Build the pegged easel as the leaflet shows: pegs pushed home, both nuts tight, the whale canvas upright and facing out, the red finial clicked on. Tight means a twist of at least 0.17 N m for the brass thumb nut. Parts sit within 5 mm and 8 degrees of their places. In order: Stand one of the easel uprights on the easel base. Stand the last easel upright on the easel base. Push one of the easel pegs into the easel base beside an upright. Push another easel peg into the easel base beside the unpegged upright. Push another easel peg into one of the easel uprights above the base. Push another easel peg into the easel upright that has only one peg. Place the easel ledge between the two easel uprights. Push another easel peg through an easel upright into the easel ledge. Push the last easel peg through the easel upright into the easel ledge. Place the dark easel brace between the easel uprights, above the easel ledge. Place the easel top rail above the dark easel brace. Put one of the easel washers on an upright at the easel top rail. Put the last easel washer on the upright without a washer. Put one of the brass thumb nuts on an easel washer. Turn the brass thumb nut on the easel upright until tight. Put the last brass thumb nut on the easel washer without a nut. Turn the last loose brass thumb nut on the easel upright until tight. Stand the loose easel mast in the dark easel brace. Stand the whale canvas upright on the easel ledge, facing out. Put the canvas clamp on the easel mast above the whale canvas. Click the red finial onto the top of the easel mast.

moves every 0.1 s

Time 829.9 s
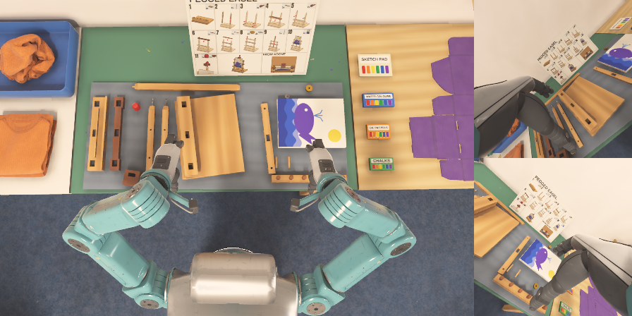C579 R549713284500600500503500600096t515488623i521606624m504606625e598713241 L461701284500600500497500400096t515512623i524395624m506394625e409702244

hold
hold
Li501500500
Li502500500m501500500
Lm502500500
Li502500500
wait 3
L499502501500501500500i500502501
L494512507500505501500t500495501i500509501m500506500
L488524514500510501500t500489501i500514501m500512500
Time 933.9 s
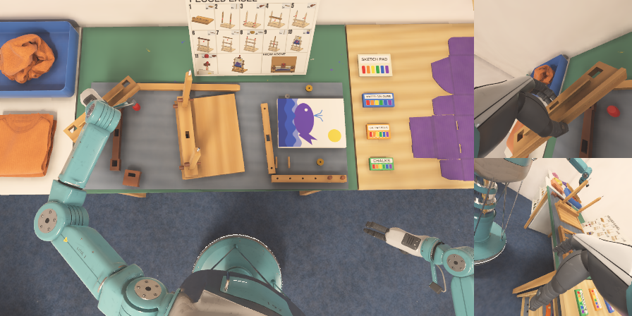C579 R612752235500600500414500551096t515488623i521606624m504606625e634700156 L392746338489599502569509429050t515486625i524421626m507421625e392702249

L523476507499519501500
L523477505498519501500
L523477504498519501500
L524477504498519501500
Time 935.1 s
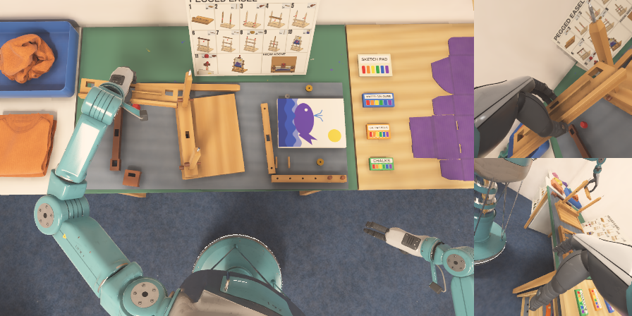C579 R612752235500600500414500551096t515488623i521606624m504606625e634700156 L423719340486599503492502400050t515486625i524421626m507421625e394697254

L525479497497519500500
L526480496497519500500
L526480496496519501500
L526481495496519501500
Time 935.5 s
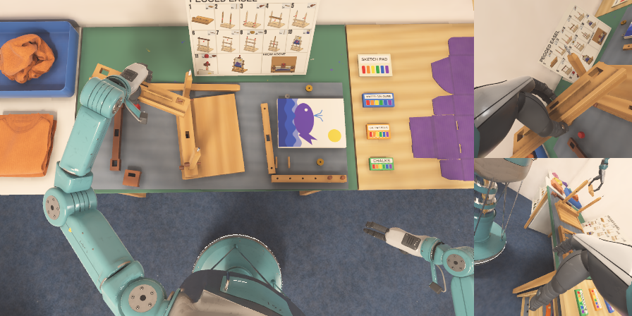C579 R612752235500600500414500551096t515488623i521606624m504606625e634700156 L434711338485599502465497406050t515486625i524421626m507421625e399696259

L526481495496519501500
L525481494496519501500
L526481493496519501500
L526482492496519501500
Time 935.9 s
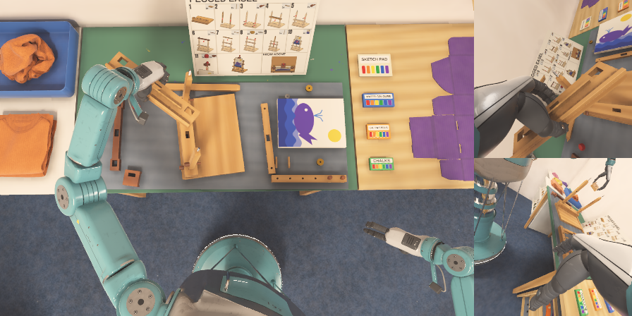C579 R612752235500600500414500551096t515488623i521606624m504606625e634700156 L445703335484599500441491420050t515486625i524421626m507421625e406693266

L526483492496519501500
L525484491496519501500
L525484491496519500500
L526485490495519501500
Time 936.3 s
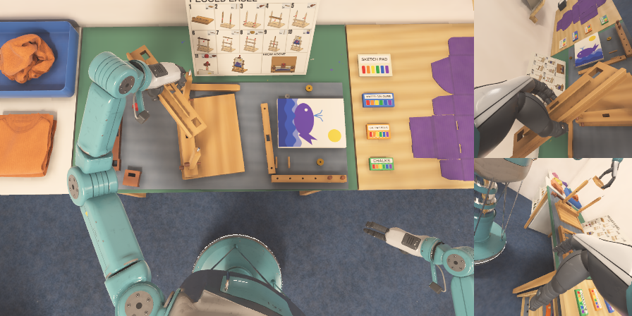C579 R612752235500600500414500551096t515488623i521606624m504606625e634700156 L455696332483599499421486440050t515486625i524421626m507421625e414690271

L526486489495519501500e515484509
L526488487496518501500t502479496i499511498e508479506
L523491486496518501500e506481504
L522496485496518501500e508488504
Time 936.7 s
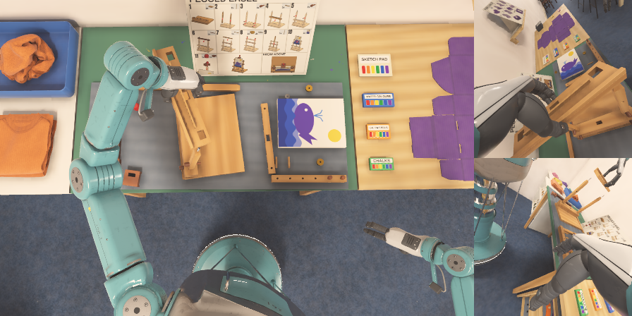C579 R612752235500600500414500551096t515488623i521606624m504606625e634700156 L465692326481598498408481464050t515486624i524421625m507421625e419682274

L518505487495518500500e507496503
L511514490495518500500e504503501
L503514493496514500500e501503500
L500508497e499502499
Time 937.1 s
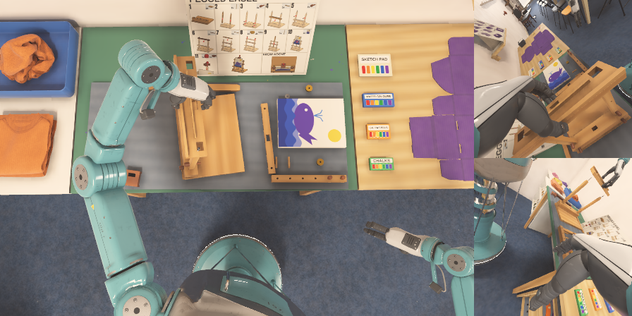C579 R612752235500600500414500551096t515488623i521606624m504606625e634700156 L469697322480598497403480487050t515485624i524421625m507421625e421682275

hold
L500500500500500500500
hold
L500500500
L500504502500500501500
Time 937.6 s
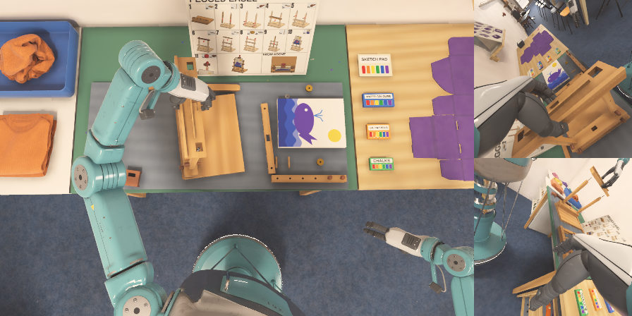C579 R612752235500600500414500551096t515488623i521606624m504606625e634700156 L469697322480598497403480487050t515485624i524421625m507421625e421682275

L501508504499500502500
L501507503
L500505501
L498510499
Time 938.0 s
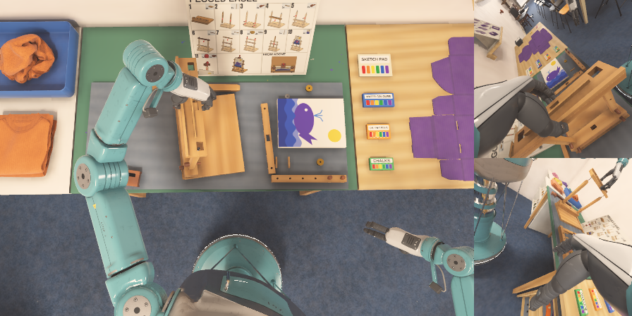C579 R612752235500600500414500551096t515488623i521606624m504606625e634700156 L469700323478597496403478487050t515485624i524421625m507421625e422683275

L496518499
L495520499
L496516499
L497513499
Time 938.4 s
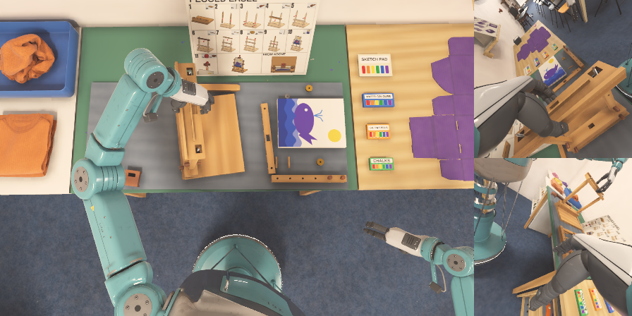C579 R612752235500600500414500551096t515488623i521606624m504606625e634700156 L468707323478597496403478487050t515485624i524421625m507421625e418687274

L497514499
L496520500
L494528499
L492534499
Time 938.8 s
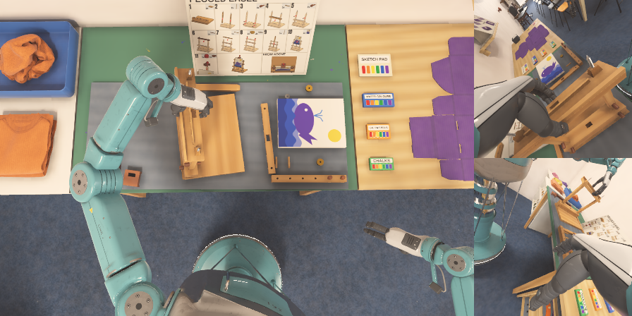C579 R612752235500600500414500551096t515488623i521606624m504606625e634700156 L466716323478597496403478487050t515486624i524421625m507421625e415691272

L492537499
L492538498
L491538498
L491538499e489510490
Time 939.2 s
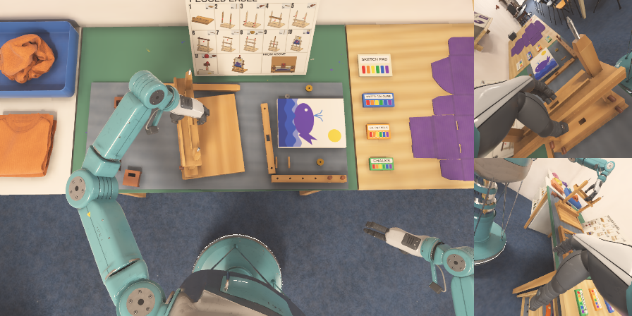C579 R612752235500600500414500551096t515488623i521606624m504606625e634700156 L463730322478597496403478487050t515486624i524421625m507421625e411698268

L492538499
L493536499
L493532499
L494525499
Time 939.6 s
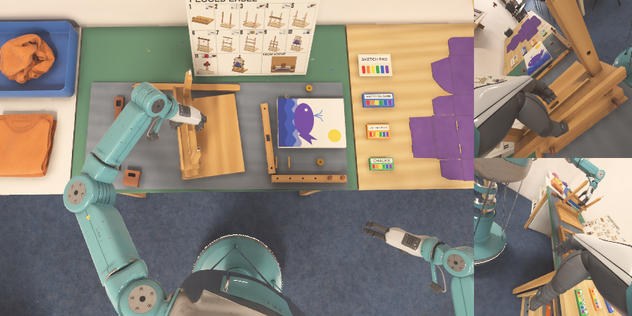C579 R612752235500600500414500551096t515488623i521606624m504606625e634700156 L459747322478597496403478487050t515486624i524421625m507421625e408702265

L496518499
L498509500
L499503500
hold
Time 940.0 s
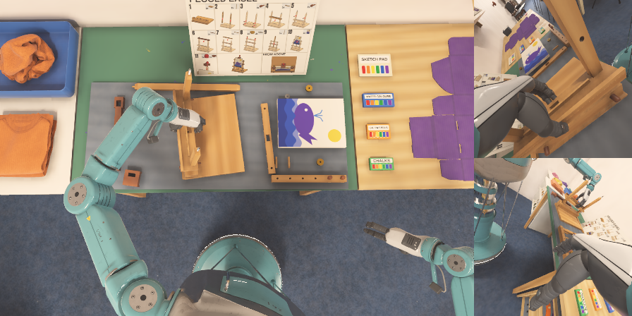C579 R612752235500600500414500551096t515488623i521606624m504606625e634700156 L458752321478598496403478487050t516486624i524421625m507421625e407703264

hold
Lt500489499i500505500m500505500
Lt500500501i500501500m500501500
Lt500501500i500499500m500499500
Lt500501500i500498500m500498500
Lt500501500i500497500m500497500
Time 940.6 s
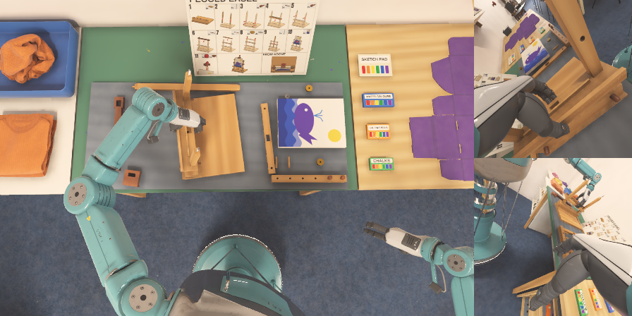C579 R612752235500600500414500551096t515488623i521606624m504606625e634700156 L458752321478597496403478487054t516488625i524420625m507419625e407703264

Lt500502500i500497500m500497500
Lt500505500i500496500m500495500
Lt500503500m500497500
hold
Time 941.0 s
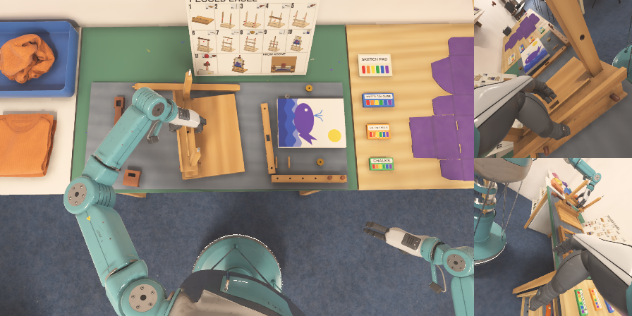C579 R612752235500600500414500551096t515488623i521606624m504606625e634700156 L458752321478597496403478487060t515491625i524416626m507416625e407703264

hold
L502494500
L505483500500499500500
L514475497501497500500t500496500i500505500m500506500
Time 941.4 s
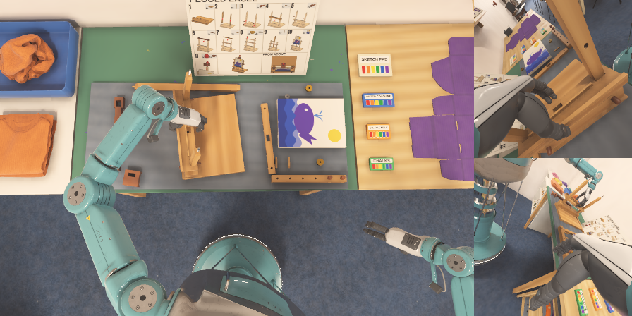C579 R612752235500600500414500551096t515488623i521606624m504606625e634700156 L459748321478597496404478486062t515492625i524415626m507415625e408703264

L527472491502495501500t500490500i500511500m500511500
L537474484502493501500t500489500i500511500m500512500
L543478479502491501500t500489500i500512500m500512500
L546483476502490500500t500490500i500511500
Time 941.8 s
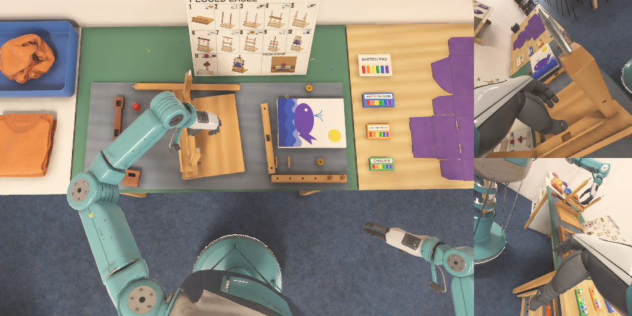C579 R612752235500600500414500551096t515488623i521606624m504606625e634700156 L473738316477597497406477477039t516481625i524427626m507427626e410701266

L547487474502491499500t500490500i500506500m500506500
L546491472502491499500t500496500i500504500m500504500
L546496470502490498500m500501500e518504508
L545501469502490497500t500495498i500504499m500503499
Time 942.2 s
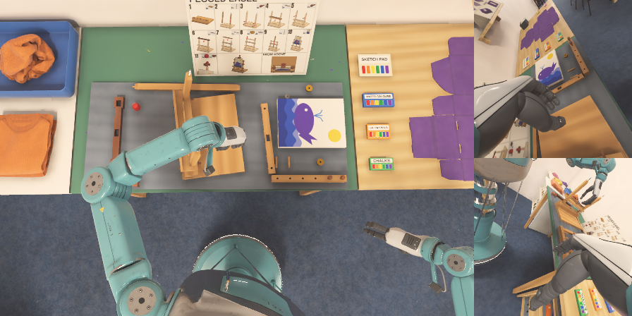C579 R612752235500600500414500551096t515488623i521606624m504606625e634700156 L492734304479598497409479463025t516474625i524434626m507434626e418703270

L544506469502490497500t500498500i500501500m500501500
L543512469502490496500
L542516469502490495500
L540521469502490495500
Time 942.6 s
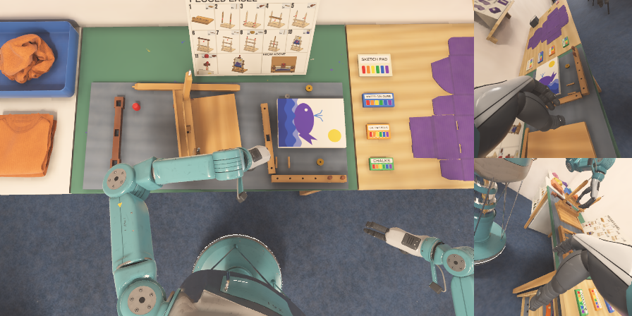C579 R612752235500600500414500551096t515488623i521606624m504606625e634700156 L512740289485599498416486448022t516472625i524435626m507434626e428709272

L538526471502490495500
L536530473502490494500
L534533475502490492500
L530533479502491492500
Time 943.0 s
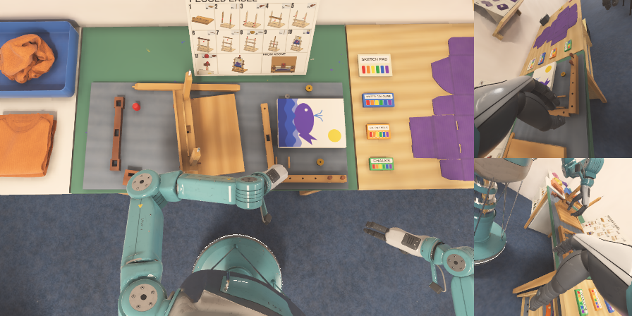C579 R612752235500600500414500551096t515488623i521606624m504606625e634700156 L528752278494600499423495436022t516472625i524435626m507434626e439720269

L524529484502492494500
L515521490501495496500
L507510496
L501503500500499499500
